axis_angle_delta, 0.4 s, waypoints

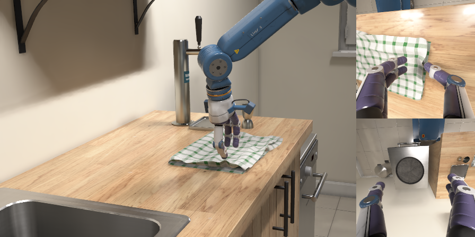R 533 -233 1334, 0 0 -100, 0 100 0, 126, tips 0 -75 146, 12 74 147, -12 74 147. L 465 563 970, -3 -28 -96, 3 96 -29, 35, tips 0 26 145, 12 -26 146, -12 -25 146. Camera 76 1709 1340, 40 -88 -23, -91 -41 -4

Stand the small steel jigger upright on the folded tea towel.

right position: 0.0 0.0 0.0; rotation: 0.30 -0.95 -0.05 0.1
left position: -0.9 -1.7 1.9; rotation: 0.85 -0.01 0.53 7.7; thumb: 0.0 0.0 0.0; index: 0.0 0.0 0.0; middle: 0.0 0.0 0.0
